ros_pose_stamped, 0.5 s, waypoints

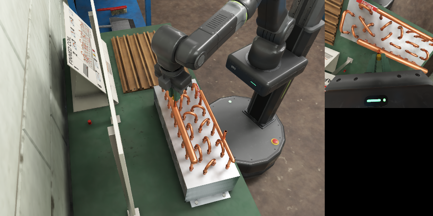R 657 80 259, -14 -2 -99, -15 99 0, 13. Base. Camera 1034 532 926, -37 -50 -78, -81 58 1
pose: {position: {x: 0.6569, y: 0.0799, z: 0.2587}, orientation: {x: 0.077, y: -0.995, z: 0.004, w: 0.069}}
gripper: {position: 0.0125}
base: {forward: 0.0000, left: 0.0000, turn_left: 0.000}

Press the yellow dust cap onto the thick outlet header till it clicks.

pose: {position: {x: 0.6528, y: 0.0791, z: 0.2484}, orientation: {x: 0.077, y: -0.995, z: 0.004, w: 0.069}}
gripper: {position: 0.0000}
base: {forward: 0.0001, left: 0.0000, turn_left: 0.000}
